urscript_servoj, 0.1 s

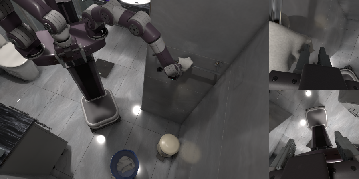R joints -42 -6 22 109 0 55 42, 287 16 1346, 0 0 -100, 0 -100 0, 94. L joints 33 61 16 64 -54 47 48, 430 587 1111, -23 55 -80, 58 -59 -57, 24. Torso joints 973. Camera 878 92 1950, -46 19 -87, 39 92 0
servoj([-0.7332, -0.0964, 0.3754, 1.9036, -0.0012, 0.9589, 0.7342]) # right
rq_move(0) # right
servoj([0.5777, 1.0565, 0.2794, 1.1095, -0.9421, 0.8134, 0.8418]) # left
rq_move(191) # left
set_torso([0.973])

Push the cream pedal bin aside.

servoj([0.5775, 1.0555, 0.2814, 1.1112, -0.9443, 0.8124, 0.8453]) # left
